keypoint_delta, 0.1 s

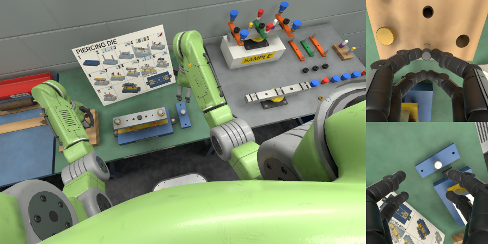R 17 645 417, 0 100 0, -27 0 -96, 61, tips 19 -38 146, 18 39 147, -18 39 147, -18 -39 147. L -447 750 312, 0 100 0, -23 0 97, 11, tips 18 12 146, 18 -15 146, -18 -6 144, -18 7 144. Base. Head -13 67. Camera 835, 0 92 39, 100 0 0

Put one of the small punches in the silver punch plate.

R500500500501500504499500496t500500500i500501500m500501500r500499500 L503469501503500489498500510t500490496i500513495m500507497r500494497 E500500
